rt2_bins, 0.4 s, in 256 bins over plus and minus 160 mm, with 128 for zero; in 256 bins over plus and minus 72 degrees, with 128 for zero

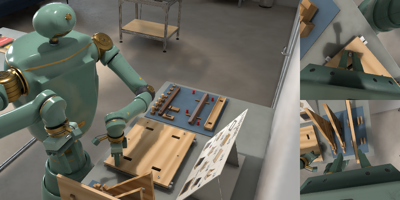R 472 -279 315, 26 5 -97, 27 -96 2, 45. L 376 4 50, 0 0 -100, -74 67 0, 16. Base. Camera 1084 -680 1037, -51 65 -56, 78 63 2

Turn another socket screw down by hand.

0 128 128 128 128 128 128 151 128 128 129 128 128 169 219 128 128 128
